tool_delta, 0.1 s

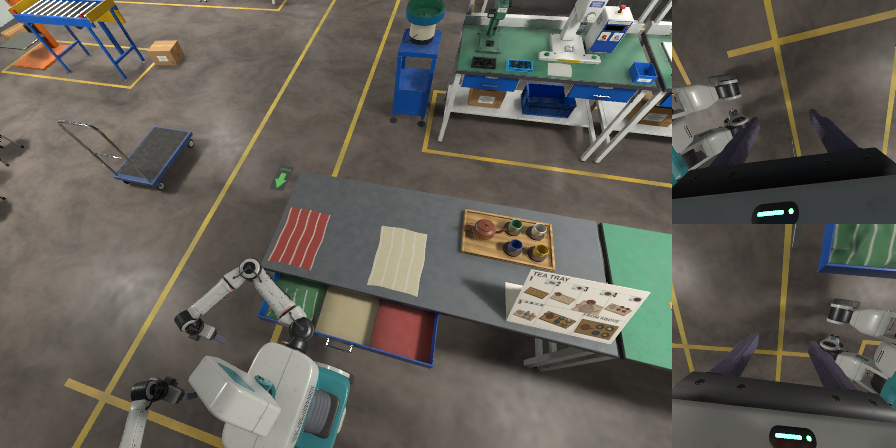R -666 1371 262, -2 100 -4, 94 0 -34, 94. L -743 1372 52, 2 100 5, -94 0 34, 94. Base. Camera 2284, -7 85 52, 100 8 0

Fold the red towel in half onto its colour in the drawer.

R500499501500500500500 L500501501500500500500 B547500500
